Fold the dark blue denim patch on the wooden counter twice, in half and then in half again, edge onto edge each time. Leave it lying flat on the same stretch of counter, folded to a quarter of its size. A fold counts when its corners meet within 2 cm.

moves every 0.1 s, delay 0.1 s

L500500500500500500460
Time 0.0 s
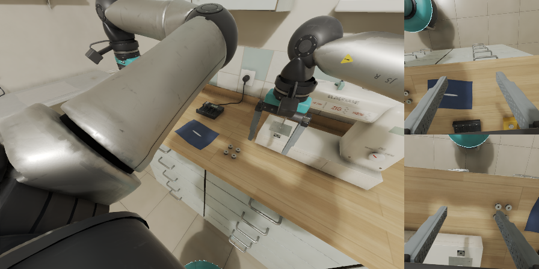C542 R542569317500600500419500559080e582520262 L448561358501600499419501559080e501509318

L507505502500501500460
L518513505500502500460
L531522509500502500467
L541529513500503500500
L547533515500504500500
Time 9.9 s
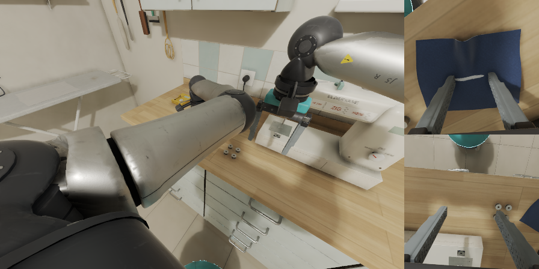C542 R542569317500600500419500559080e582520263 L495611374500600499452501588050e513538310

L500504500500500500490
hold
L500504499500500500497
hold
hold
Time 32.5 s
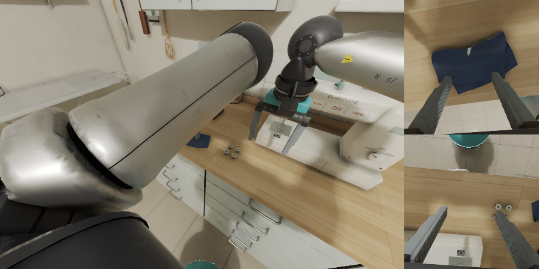C542 R542569317500600500419500559080e582520262 L486605364500600499577499436066e513515310

L501504500500501500500
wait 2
L499500500
hold
L500501500
L500502500
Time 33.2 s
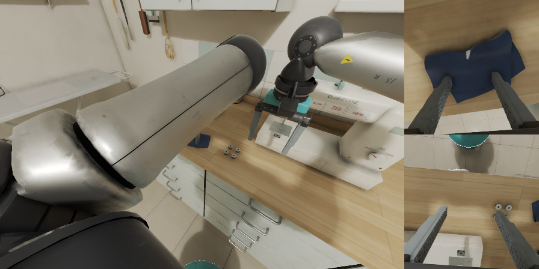C542 R542569317500600500419500559080e582520262 L486610364500600500576500435066e512518311

L500502500
L500502500
L500503500
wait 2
L500502500500498500500
L501502498500496500500
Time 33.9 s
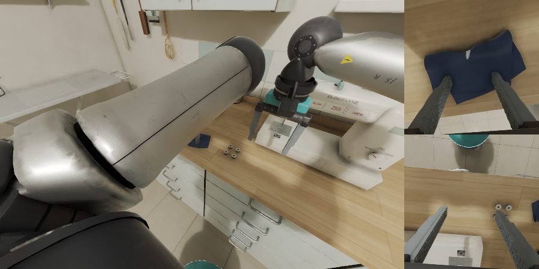C542 R542569317500600500419500559080e582520263 L486611365500600500576500435066e512518312

L502501497500493500500
L503501496500490500500
L503501496500488500500
L503501496500488500500
L502501496500491500500
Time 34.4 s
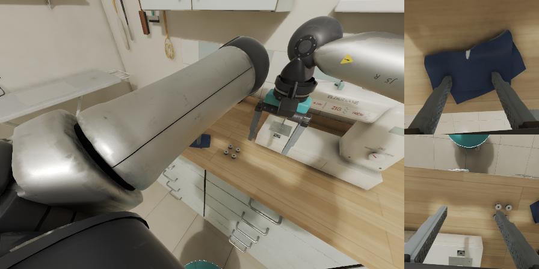C542 R542569317500600500419500559080e582520262 L487611363500600500584500446066e513518310

hold
hold
L501501500
hold
L500498500500500500490
L500492500500500500490
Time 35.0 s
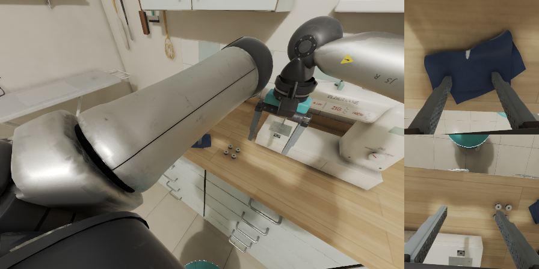C542 R542569317500600500419500559080e582520262 L488610362500600500588499453062e514518309

L499489498500493500490
L497491493500481499497
L495495490500471498500
L493497490500466498500
L493499490500469499500
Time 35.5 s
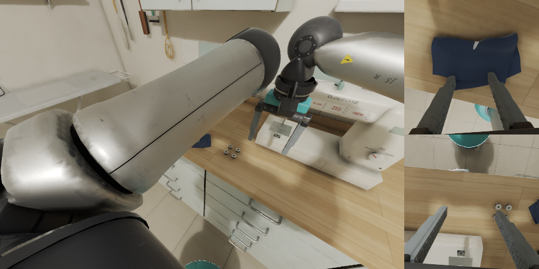C542 R542569317500600500419500559080e582520262 L486607359502600500598498482053e515515308

L495499492500475499500
L497499495500484499500
hold
L500500499500498500500
hold
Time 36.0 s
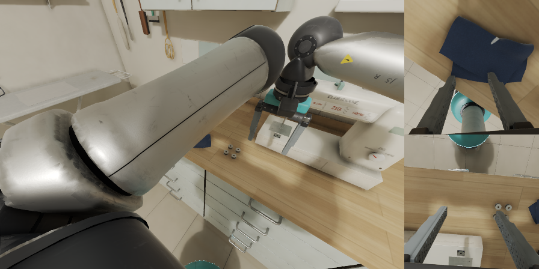C542 R542569317500600500419500559080e582520262 L484606356504600501599496515053e516514307

hold
L499506500500501500500
L499510500
L499510500499501500500
L500507500
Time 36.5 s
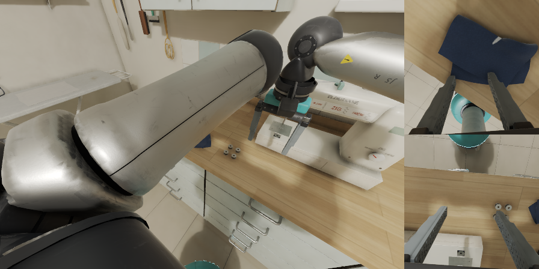C542 R542569317500600500419500559080e582520262 L484609356504600501599496514053e516516307

L500504500
hold
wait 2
L500501500
L500503500
L500504500
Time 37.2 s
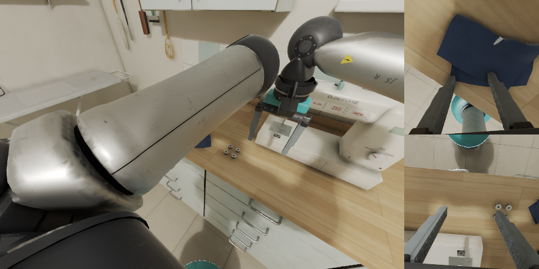C542 R542569317500600500419500559080e582520262 L484611356504600500599496514053e516517308

L500504500
L500505500
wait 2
L502504499500502500513
L505504499500505500500
L506504499500506500500
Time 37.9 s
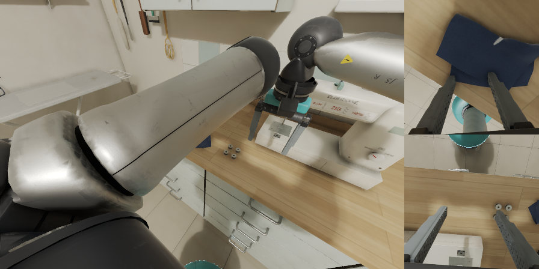C542 R542569317500600500419500559080e582520263 L485611356503600500599497511062e516518307

hold
hold
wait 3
L503504498499501500514
L506504498499503500500
L506504498
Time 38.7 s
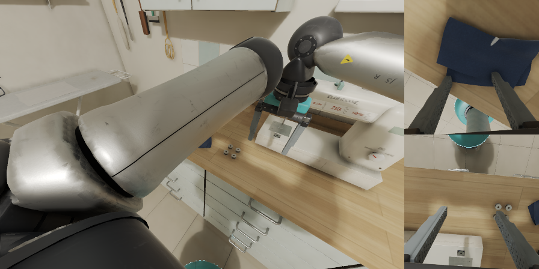C542 R542569317500600500419500559080e582520263 L486611356503600500600497508069e517518307

hold
L501504499500501500500
hold
hold
L501504498
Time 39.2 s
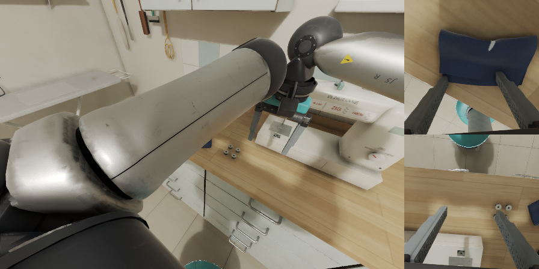C542 R542569317500600500419500559080e582520263 L487611356502600501600498505079e517518306

hold
hold
L503486502499502500490
L506473504499504501490
L509465509499506502481
L510468510499508502500
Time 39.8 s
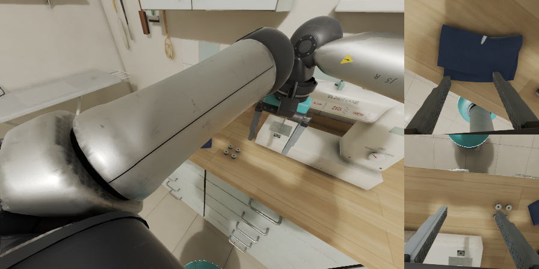C542 R542569317500600500419500559080e582520263 L489602358501600499600499500069e518514304

L506479508
L502493503
hold
hold
hold
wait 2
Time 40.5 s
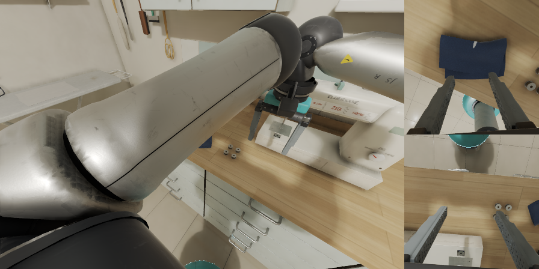C542 R542569317500600500419500559080e582520262 L491596360500600499600500495056e518512303

L498502501500492500500
L495504501500482499500
L492505502500472499500
L490506502501465500500
L489507503501462500500
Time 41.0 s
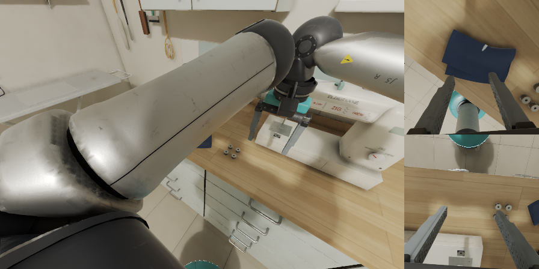C542 R542569317500600500419500559080e582520262 L488598360501600500594500533056e517514305

L488507503501461499500
L488507503501461499500
L489507502501461500500
L489506502501461500500e496504505
L489507503501463500500e495503506
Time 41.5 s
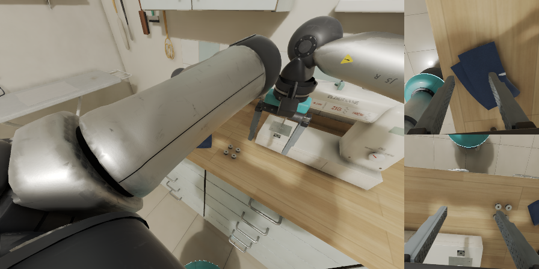C542 R542569317500600500419500559080e582520262 L482602362501600501555498584056e516517307

L491506502500470499500e496504505
L494504501500478500500e497504504
L497502501500488500500e499502501
hold
hold
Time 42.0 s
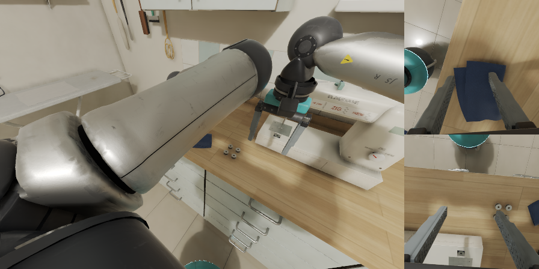C542 R542569317500600500419500559080e582520262 L479604363501600502516498599056e514519310

hold
L501508501501501500500
L502515502501502500500
L501516502
L500511501
L500506500
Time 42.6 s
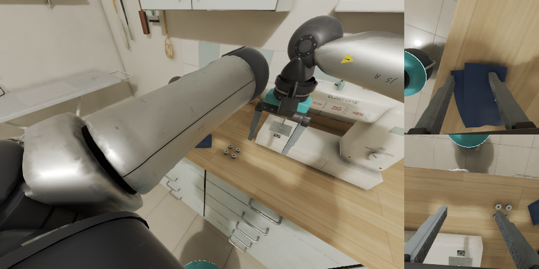C542 R542569317500600500419500559080e582520262 L479609363501600503518497598056e514522310

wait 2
L500500500
hold
L500502500
L500503500
L500503500
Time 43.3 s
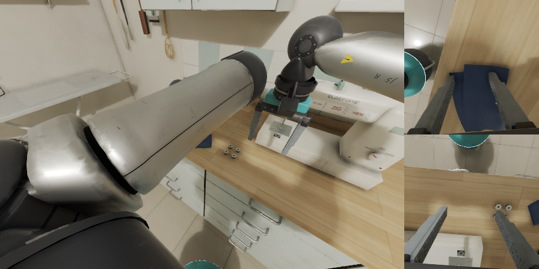C542 R542569317500600500419500559080e582520262 L479611363501600503518497598056e514522311

L500503500
L500504500
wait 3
L500503500500500500500
hold
hold
L500503498500500500490
L499503495501500500490
